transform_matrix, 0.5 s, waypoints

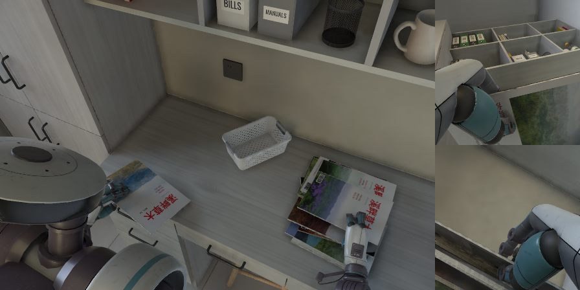R 703 -520 66, 88 15 -46, 45 8 89, 0, tips 23 44 152, 35 65 154, 7 65 153. L 434 228 89, 88 -48 -5, -4 4 -100, 0, tips 20 -47 153, 25 -65 154, 7 -67 154. Camera -11 -457 1141, 56 35 -75, 48 -88 -5
right matrix: -0.169 0.451 0.877 0.703 0.986 0.079 0.149 -0.520 -0.003 0.889 -0.458 0.066; gripper: 0.000; thumb: 0.023 0.044 0.152; index: 0.035 0.065 0.154; middle: 0.007 0.065 0.153
left matrix: -0.480 -0.039 0.876 0.434 -0.877 0.038 -0.479 0.228 -0.014 -0.999 -0.052 0.089; gripper: 0.000; thumb: 0.020 -0.047 0.153; index: 0.025 -0.065 0.154; middle: 0.007 -0.067 0.154

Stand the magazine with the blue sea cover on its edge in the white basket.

right matrix: -0.174 0.470 0.865 0.703 0.985 0.090 0.149 -0.520 -0.008 0.878 -0.478 0.064; thumb: 0.024 0.066 0.144; index: 0.029 0.045 0.145; middle: 0.007 0.059 0.151
left matrix: -0.513 0.066 0.856 0.475 -0.832 0.205 -0.515 0.202 -0.209 -0.977 -0.050 0.201; thumb: 0.023 -0.071 0.143; index: 0.029 -0.045 0.145; middle: 0.007 -0.060 0.150
